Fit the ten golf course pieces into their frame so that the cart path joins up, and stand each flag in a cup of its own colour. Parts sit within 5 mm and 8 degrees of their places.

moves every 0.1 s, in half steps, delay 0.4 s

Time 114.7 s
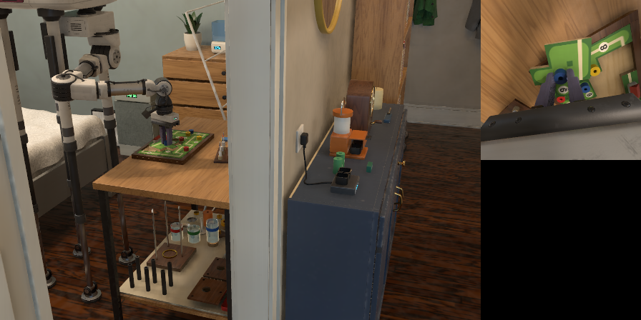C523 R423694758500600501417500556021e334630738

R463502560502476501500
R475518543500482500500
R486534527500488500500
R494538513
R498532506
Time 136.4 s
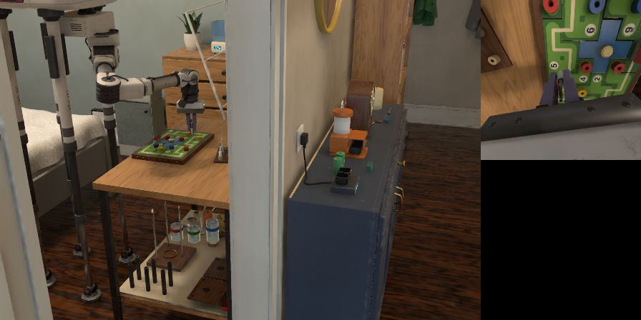C523 R446694796500600501400500509011e375633739

R438502523e467498494
R435502528
R437504527
R445506523
R451510517
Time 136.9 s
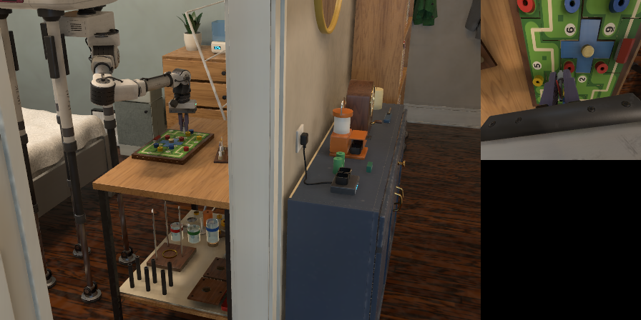C523 R436694800500600501400500509011e370634738

R462514513
R470514511
R481510506
R488508504
R494504501
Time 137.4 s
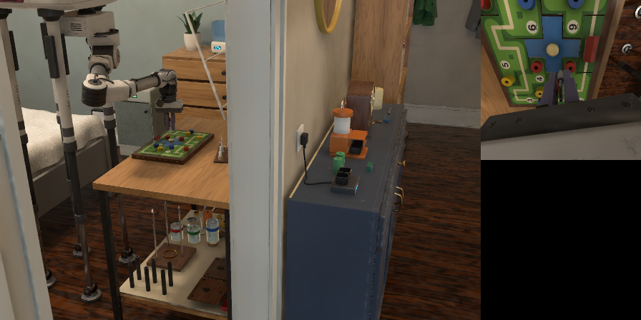C523 R421696806500600501400500509011e362635737

hold
hold
hold
R502502497
R502504497
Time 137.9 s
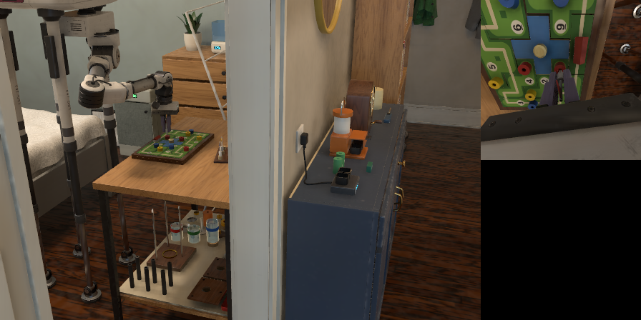C523 R417698807500600501400500509011e360636737

R501504498
R500504500
R500504500
R500506500
R500506500
R500508500
R500508500
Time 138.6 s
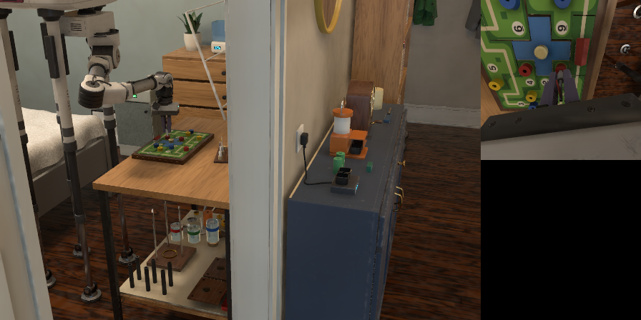C523 R418699807500600501400500509011e359636737

R500508500
R502506501
R502504501
hold
R500502500
